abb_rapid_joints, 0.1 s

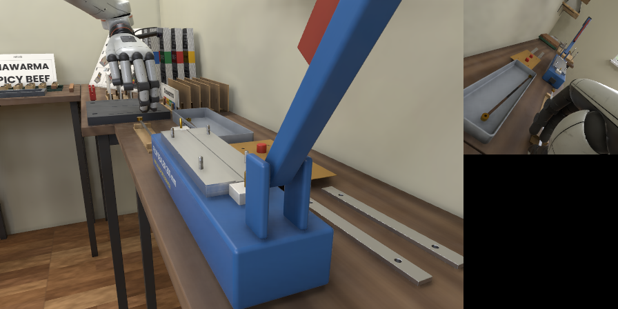R joints -51 60 45 -91 145 81, 553 393 54, 4 -21 -98, 3 -98 21, 13, tips 22 49 176, 34 84 178, 9 84 178, -14 57 94, -30 55 84. Torso joints 401. Base. Camera 411 -507 205, 37 88 -31, 92 -39 0
MoveAbsJ [-51.5,60.1,45.3,-90.5,144.7,80.8], vmax, fine, tool0;
g_MoveTo 13.4;
Set_thumb [21.5,49.4,176.5];
Set_index [33.9,84.2,178.2];
Set_middle [8.8,83.9,177.6];
Set_ring [-14.0,57.2,93.9];
Set_little [-30.1,55.5,84.4];
Set_torso [401.2];
Set_base [0.0,0.0,0.0];

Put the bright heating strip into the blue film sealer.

MoveAbsJ [-51.5,61.3,44.3,-92.7,149.9,77.8], vmax, fine, tool0;
g_MoveTo 13.3;
Set_index [34.3,83.7,177.5];
Set_middle [8.7,83.3,178.0];
Set_ring [-14.0,57.3,94.1];
Set_little [-29.5,55.6,84.4];
Set_base [-0.1,0.1,0.0];
